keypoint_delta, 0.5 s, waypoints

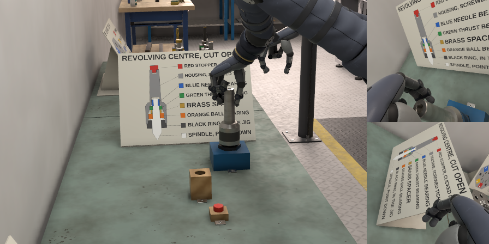R 277 391 1724, 0 100 0, -92 1 38, 47, tips 15 16 124, 24 78 126, 6 78 125, -10 40 66, -21 39 59. L 113 422 1495, 1 100 0, 80 0 -61, 31, tips 15 -24 124, 24 -70 125, 6 -70 125, -10 -41 66, -22 -39 60. Base. Camera 609, -1 31 95, 100 3 0

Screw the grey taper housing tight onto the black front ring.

R501500501496500502504500498t500500500i500500500m500500500r500500500l500500500 L501500501505500555494500447t500500500i500500500m500500500r500500500l500500500 B500500500
